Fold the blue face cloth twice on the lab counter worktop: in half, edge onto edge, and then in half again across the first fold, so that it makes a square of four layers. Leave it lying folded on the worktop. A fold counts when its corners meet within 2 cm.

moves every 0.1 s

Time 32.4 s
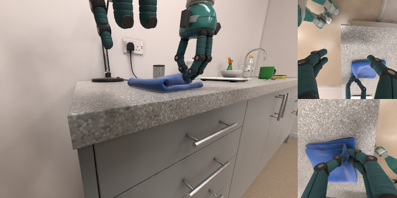C513 R528500327495599509550510414000t500488646i512507647m488505648e593454282 L493485289516598513448497585099t500559646i512443647m488442647e411427301

L546510506504500495500
L545512509503500495500
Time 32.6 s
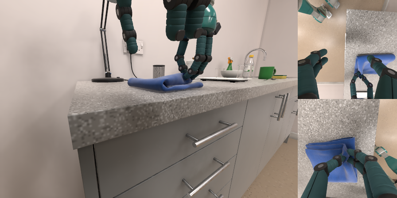C513 R526498329495599509549510413000t500488646i512507647m488505648e591453284 L501486293519597516448496586099t500559646i512443647m488442647e419425308

L543514512503500495500e537503511
L538515516504500495500
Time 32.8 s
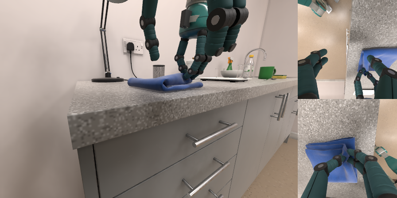C513 R528500327495599509550510414000t500488646i512507647m488505648e593454282 L513491293522596518447496585099t500559646i512443647m488442647e430427308

L533515518504500495500
L526514517503500495500
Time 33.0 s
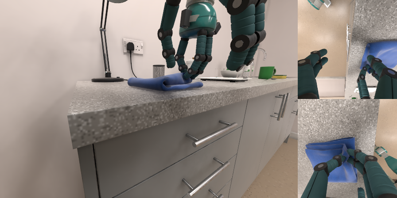C513 R528499327495599509550510414000t500488646i512507647m488505648e593454282 L521494297526594521447496585099t500559646i512443647m488442647e436429310

L520511514503500495500
L514507509503500496500
